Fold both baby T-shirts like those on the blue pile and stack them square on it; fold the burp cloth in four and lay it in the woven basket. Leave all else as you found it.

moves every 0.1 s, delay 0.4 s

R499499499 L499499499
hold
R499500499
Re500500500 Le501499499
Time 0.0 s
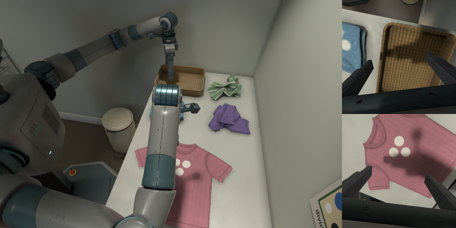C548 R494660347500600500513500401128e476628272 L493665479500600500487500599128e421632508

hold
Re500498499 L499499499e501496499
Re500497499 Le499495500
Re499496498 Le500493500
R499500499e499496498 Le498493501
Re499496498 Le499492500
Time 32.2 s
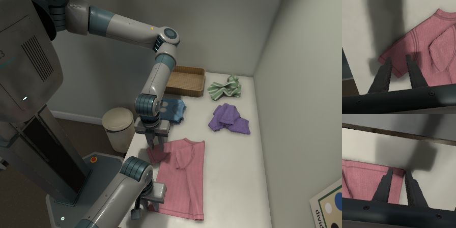C548 R478691308507600499402507519030e429608238 L482687367506600500598494480034e490606450

L520512496
L512515498499500499503
L505512500
hold
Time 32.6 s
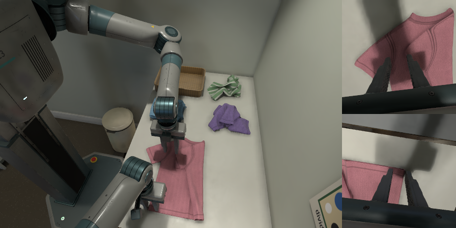C548 R478691308507600499402507519030e429608238 L497688364506600500598494480038e491603448

L499501501500500499494
hold
hold
hold
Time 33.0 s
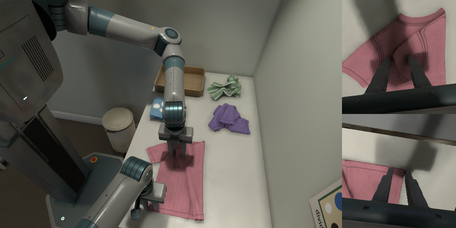C548 R478691308507600499402507519030e429608238 L503693363506600499598494480041e491605446

hold
L500500500500500500497
L501501499500500500490
L501501499
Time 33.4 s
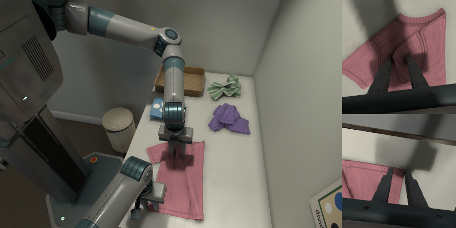C548 R478691308507600499402507519030e429608238 L503693363507600499598493480035e491605446

L502500499500500500490
L502500500
L503500500500500500493
L504500500
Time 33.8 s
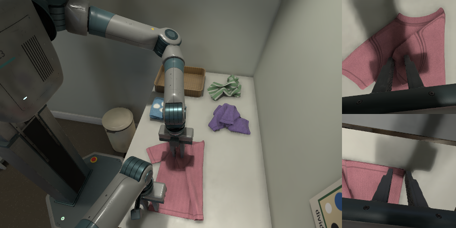C548 R478691308507600499402507519030e429608238 L503694363507600499598493480025e491605446

L505499499500500500495
L506499499
L507499499
hold
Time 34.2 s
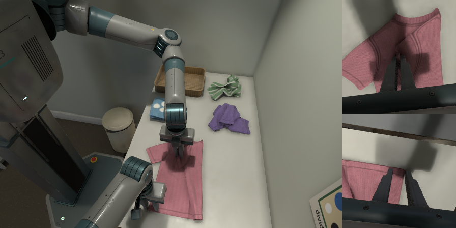C548 R478691308507600499402507519030e429608238 L505694362507600499598493480007e491605445

hold
hold
hold
L503493501
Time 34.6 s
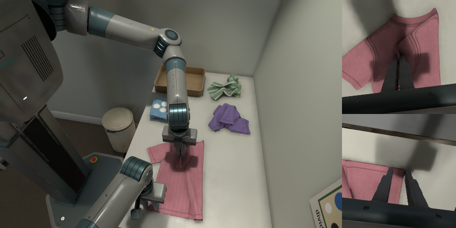C548 R478691308507600499402507519030e429608238 L507694362507600499598493480004e491605444

L508486500
L513479498
L517477496
L521478496
L524482496
L529485495
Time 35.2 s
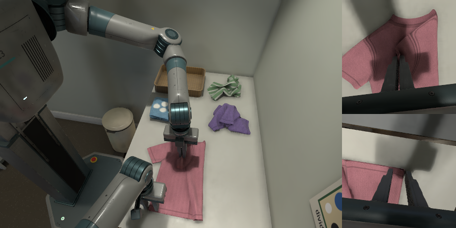C548 R478691308507600499402507519030e429608238 L509692362507600499598493480004e491604444

L531487494
L528491494e503492485
L523495496e502494488
L514497498
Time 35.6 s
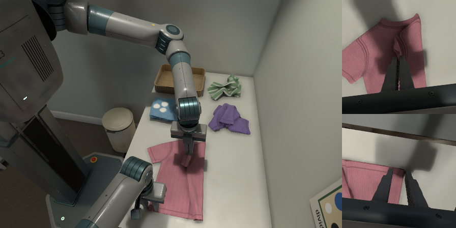C548 R478691308507600499402507519030e429608238 L516684360507600499598493480004e493599442

hold
hold
hold
L500499501
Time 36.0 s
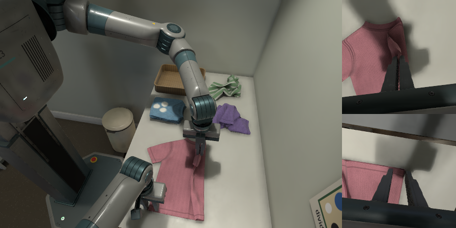C548 R478691308507600499402507519030e429608238 L527681358506600499598494480004e494596437

L504494500
L509488499
L515483497
L520483497
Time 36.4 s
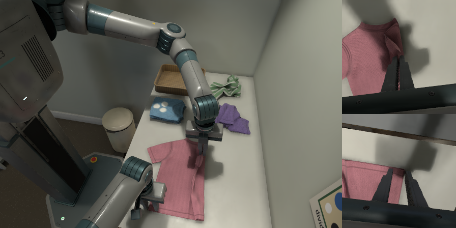C548 R478691308507600499402507519030e429608238 L528681358507600499598493480004e495596437

L525487496
L527494496
L529503494
L530510494
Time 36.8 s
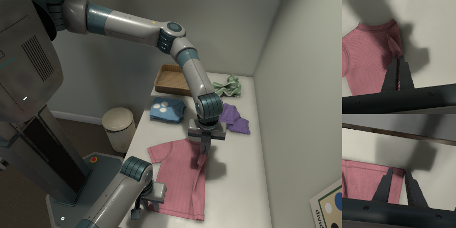C548 R478691308507600499402507519030e429608238 L531678357507600499598493480004e495594435

L527515494
L523517496
L518516497
L513513498
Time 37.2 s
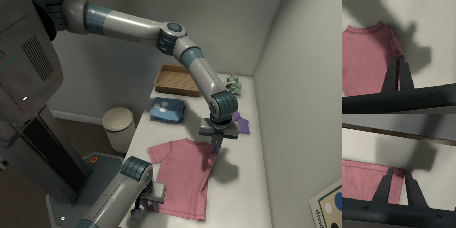C548 R478691308507600498402507519030e429608238 L541675355506600500598494480004e495593429

L506508499
hold
hold
L499499501
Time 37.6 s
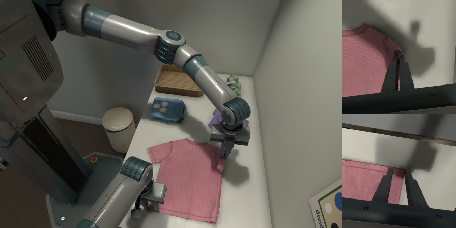C548 R478691308507600499402507519030e429608238 L550682353506600499598494480004e494596419

hold
hold
R506496500
R513491499500500501500
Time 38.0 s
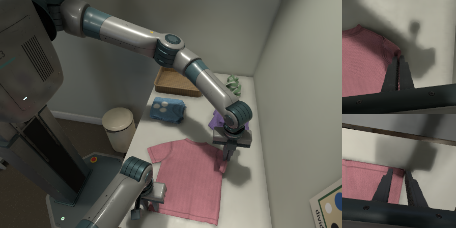C548 R478691308507600499402507519030e429608238 L552684353507600499598493480004e493597417

R524486497500500502500
R532484495500500503500
R541488494501500503500
R547493493501500503500
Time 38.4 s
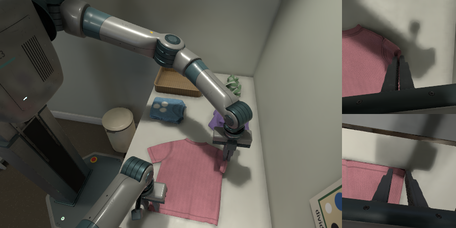C548 R479691308507600499402507519030e429608238 L552684353507600499598493480004e493597416

R549497491501500504500
R551498490501500504500
R551499489500500503500
R551499490500500503500
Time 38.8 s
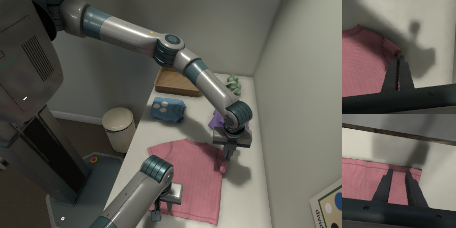C548 R492686306503600499402503519030e435604241 L552684353507600499598493480004e493597416

R549499491500500502500
R547500492
R543505491500500500500
R538511491
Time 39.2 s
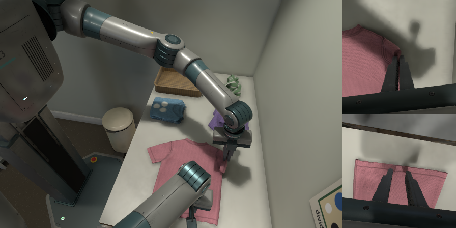C548 R510686302497600501402497519030e444602250 L552684353507600499598493480004e493597417

R528516493
R518516497
R508511499
R502505500
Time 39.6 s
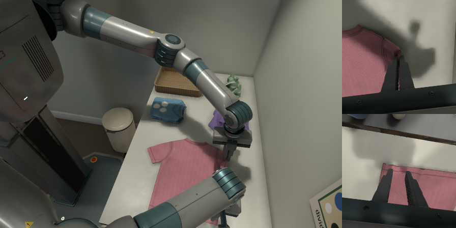C548 R528688298494600502402494519030e453601263 L552684353507600499598493480004e493597417

hold
hold
hold
hold
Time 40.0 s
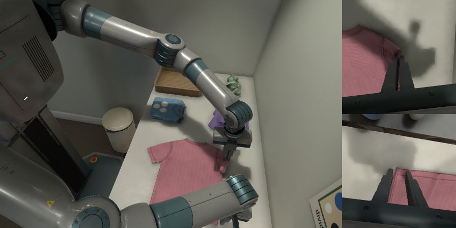C548 R534693297494600501402494519030e458603273 L552684353507600499598493480004e493597417

R499500501
R499501501
R498502501
R498502500
R498502500
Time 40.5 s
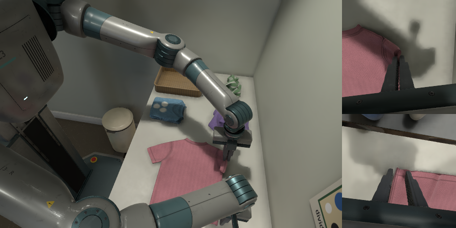C548 R534693297495600501402495519030e458603273 L552684353507600499598493480004e493597417

R499502500500500500494
R498502501
R497502501500500500493
R496502502
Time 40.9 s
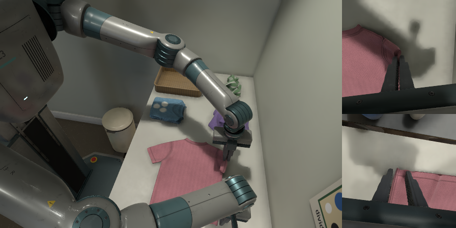C548 R534694297495600501402495519030e458604273 L552684353507600499598493480004e493597417

R496502501500500500493
R495502501
R496502501500500500497
R495502501
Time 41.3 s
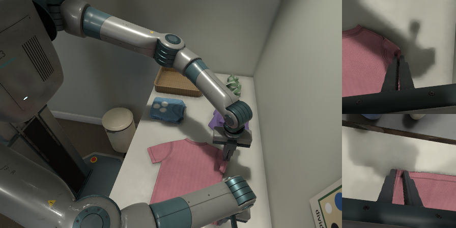C548 R534695297495600501402495519018e458604273 L552684353507600499598493480004e493597417

R495502501500500500495
R495501501
R495502501
hold
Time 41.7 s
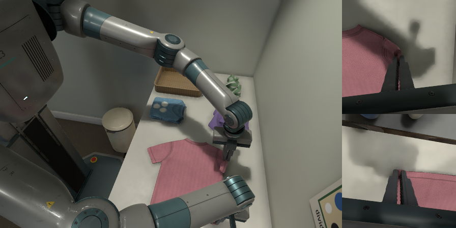C548 R533695297495600501402495519006e458604273 L552684353507600499598493480004e493597417

hold
hold
R496499500499500498500 L496496501499500499500
R495496501498501495500 L492492502499500497500
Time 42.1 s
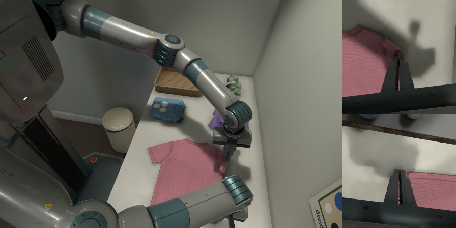C548 R532695298495600501402495519003e457604271 L552684353507600499598493480004e493597417

R493492501498501491500 L487488503499500495500e505492522
R491489502498500488500 L482485505499500494500
R488487502498500486500 L477486505498500493500
R486488503497500486500 L474489505498501493500
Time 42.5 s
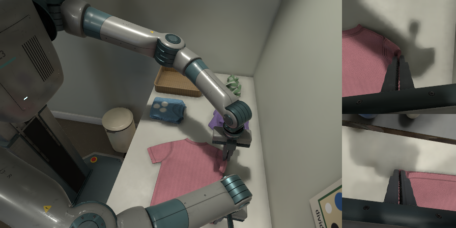C548 R532695298496600500402496519003e457604271 L552683353508600499598492480004e493597417

R486491503497500486500 L472494506498501493500
R487494503497500486500 L471497506498500493500
R488497502498500485500 L471501505498500493500
R488499502498500485500 L471504504498500492500
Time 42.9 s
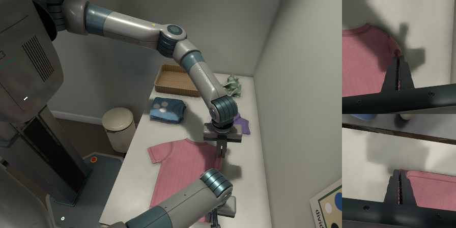C548 R529691298512599497403512520003e450603259 L546679354517599497597483480004e495594428

R488500503497500485500 L472509505499500492500
R488501503497500485500 L474512505499500492500
R491502503497500486500 L477515506499500493500
R492503503498499488500 L480516506498500494500
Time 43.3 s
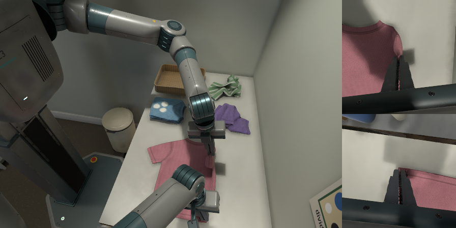C548 R524689299530595494407530519003e443604250 L535678356526596495594474481004e495594439

R494504502498500490500 L483517504499500495500e495513505
R493505502498500491500 L486519503499500495500e495514501
R495504502498500493500 L489518502499500496500e496512499
R496504502499500495500 L492514502499500497500e496511501
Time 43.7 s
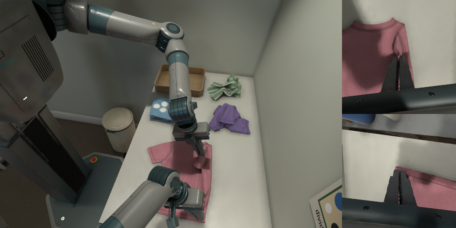C548 R521690300546588490414547518003e436608245 L526683358535593494591464481004e493598444

L495508502
hold
hold
hold
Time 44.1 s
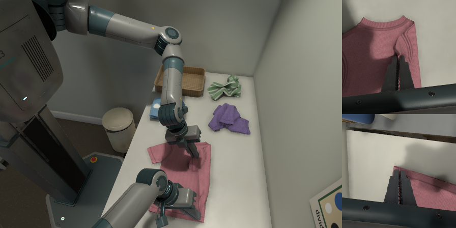C548 R519692300555583489419556516003e432612243 L522690359540591492589459482004e492603445

R497499501 L498499501
R496499501
R495499501 L496499502
R495498501500500499515 L496499502500500499515
R497498501500500499505 L497499501500500499504
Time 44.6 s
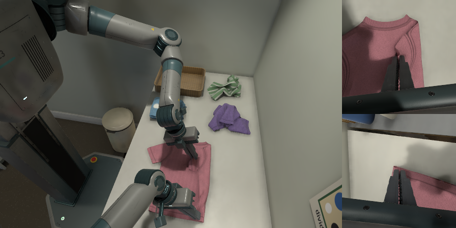C548 R519692300556582488420557517003e431613243 L521691359541591492589458482004e491605445

R497500501500500500496 L500498500500500500510
R501499500 L501498500
R501497500500500500506 L503497500500500500505
R501496500 L501496500
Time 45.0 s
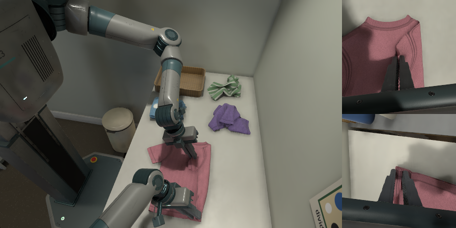C548 R518691301557582489420558517018e430613243 L520691359541591492589458482017e491605446

R499494500500500501503 L500493500500500500504
R496489501500500502500 L497488500500500501500
R492484502500500503503 L495483501501500502503
R488482504501500504500 L491482502501500503500
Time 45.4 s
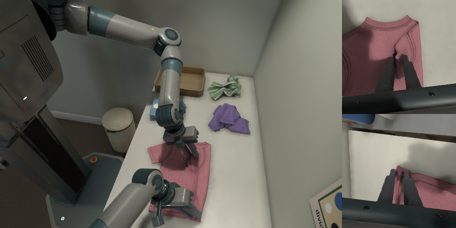C548 R518691300557582489420558517017e430613243 L521691359541591492589458482019e491605446

R486482504501500506500 L488483503501500504500
R482486504501500508500 L484487505501500506500
R479490504501500509503 L480490506501500507504
R475493505502500511500 L472493507501500508500
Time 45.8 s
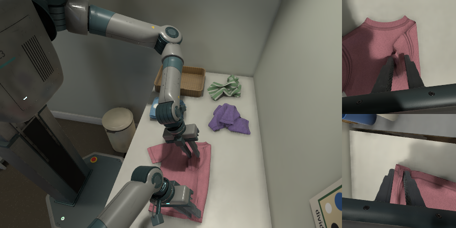C548 R516688301554583489418555517023e431612242 L520687359540591493590459482026e492603446

R472494506503500513500 L465494509502500508503
R469496507503500514500 L460495510502500509500e500498504
R468497507503500514500 L458496510502500510500e500498504
R468498506502500513500 L458498510502500510500
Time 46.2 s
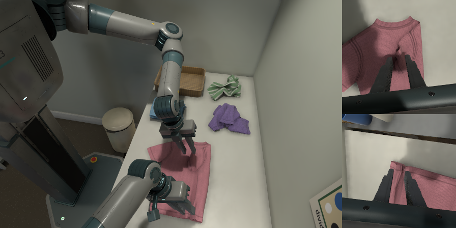C548 R510683302546588490414547517026e431608240 L514682361533594494592466481030e492600448

R469499506502500513505e503493499 L459501509502500509500
R468502506502500513500 L459504509502500509500
R467504506503500513496 L459506509502500509504
R468507505503500512500 L460508508502500509500
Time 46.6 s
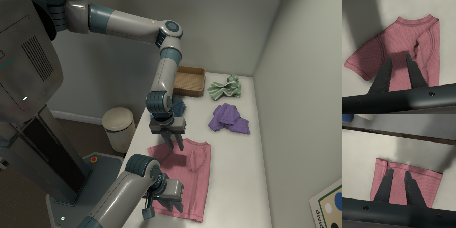C548 R499682304531595494407531519026e431605239 L500681364522597496595477481033e492599450

R471508505502500510500 L462511507502500508497
R477510505501500507500 L469513507
R482511504501500505500 L476514506501500503500
R488514504 L482515505
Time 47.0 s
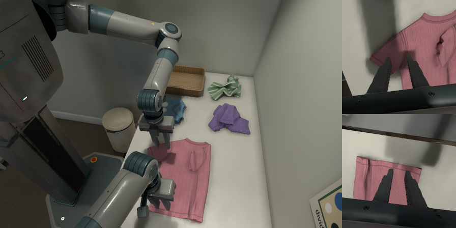C548 R487683306515599497403516520027e431603238 L485682367512599498597488480037e491601451

R491515503500500502500 L486514504
R494513503 L491512503
R496510502500500501500 L495509502
hold
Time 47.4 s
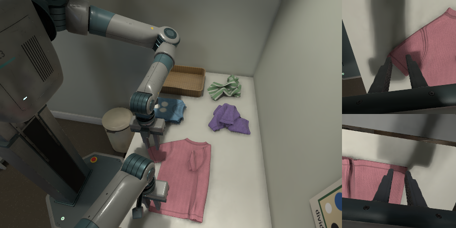C548 R479687307507600499402507520027e430605238 L475687369506600500598494480034e489606451

L498502501
L499500501
hold
hold
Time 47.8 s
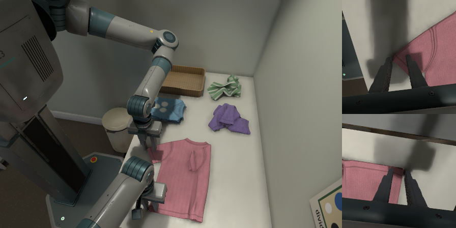C548 R477692308505600499402505520027e429608239 L472692370505600500598495480034e488610451

R499500501
R499501501 L499501500
R499502501 L499502500
R499502500 L499502500
R499502500 L500502501
R499502500 L500502501
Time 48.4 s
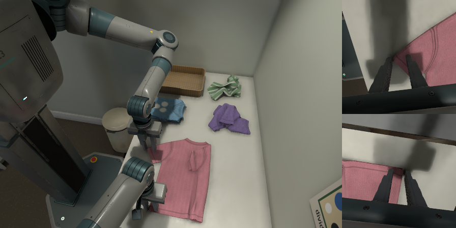C548 R477692308505600499402505520027e429608239 L472692370505600500598495480034e488610451

R499502501 L499502501
R500502501 L499502501
R500502501 L499502500
R499502501 L499502500
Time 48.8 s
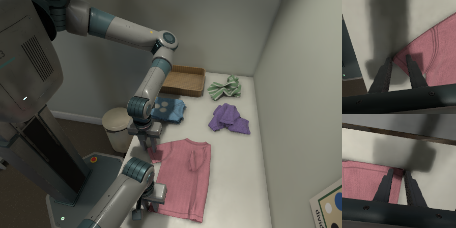C548 R477693308505600499402505520027e429609239 L472693370505600500598495480034e488611451

R500502500500500500495 L500502500500500500492
R501502500 L501502500
R502501500500500500491 L503502500500500500493
R502501500 L504502500
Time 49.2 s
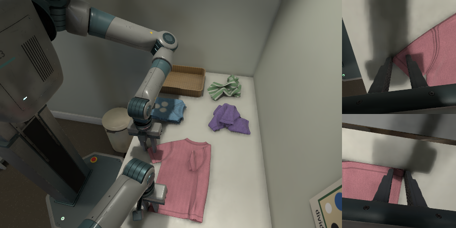C548 R478694308505600499402505520027e429609239 L472694370505600500598495480034e487611451

R503501500500500500494 L504502500500500500494
R503501500 L504501500
R503502499500500500497 L504501500500500500495
R503501499 L505501500
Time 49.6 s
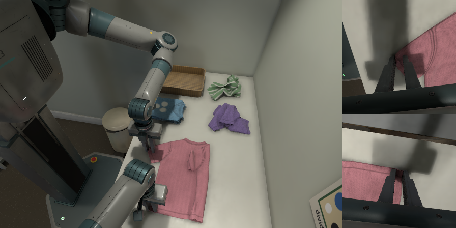C548 R478695308505600499402505520017e429609240 L472695370505600500598495480019e487611451

R503501499500500500495 L504502500500500500495
R503501499 L504502500
L503501500
R501501500
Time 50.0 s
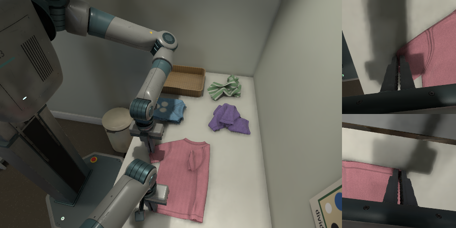C548 R479695308505600499402505520005e430609240 L474695369505600500598495480006e487611451

hold
hold
hold
R500500500 L502497501
